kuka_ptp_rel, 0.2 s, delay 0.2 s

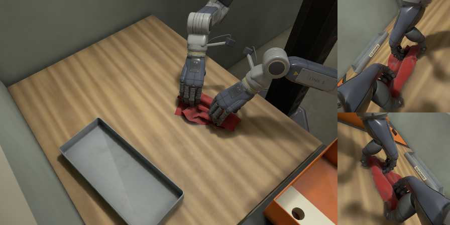R joints 21 33 -48 92 32 -76 -8, 514 -37 841, 0 1 -100, 75 66 0, 56, tips 15 11 124, 21 83 125, 4 82 126, -13 83 122, -28 85 109. L joints 43 50 -86 103 31 -70 33, 494 80 841, -1 0 -100, -93 37 0, 57, tips 15 -11 124, 21 -82 125, 4 -84 125, -12 -83 121, -28 -85 109. Torso joints 553. Base. Camera 927 405 1574, -32 -49 -81, -80 60 -5

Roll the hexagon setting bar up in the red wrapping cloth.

R: PTP_REL {A1 0.32, A2 3.64, A3 2.09, A4 1.19, A5 2.88, A6 -4.15, A7 0.19}
R: GRIP(55.9)
L: PTP_REL {A1 1.18, A2 2.79, A3 3.33, A4 2.30, A5 4.31, A6 -3.25, A7 -1.67}
L: GRIP(57.1)
